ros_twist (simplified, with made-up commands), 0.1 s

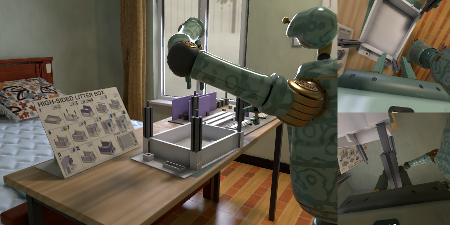R 477 -155 959, -1 100 -1, -100 -1 0, 29. L 524 114 1091, 7 -25 -97, -96 -29 0, 40. Base. Camera -174 1043 1265, 65 -72 -23, -74 -67 0

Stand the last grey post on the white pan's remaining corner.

right_twist: {linear: {x: -0.009, y: 0.001, z: -0.002}, angular: {x: 0.00, y: 0.00, z: 0.00}}
right_gripper: {position: 0.000}
left_twist: {linear: {x: 0.000, y: 0.000, z: 0.000}, angular: {x: 0.00, y: 0.00, z: 0.00}}
left_gripper: {position: 0.040}
cmd_vel: {linear: {x: 0.000, y: 0.000}, angular: {z: 0.00}}
